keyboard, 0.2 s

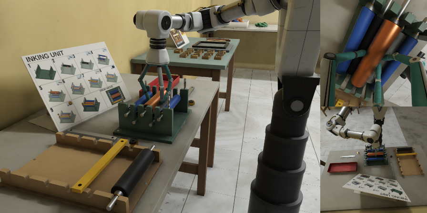R -15 367 985, -3 100 1, 94 3 -33, 38, tips 0 -28 199, 14 21 195, -11 21 195. Camera 457, 0 37 93, 100 0 0

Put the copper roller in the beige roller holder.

> d1 r2 x15 index 1 0 0 middle -1 0 0
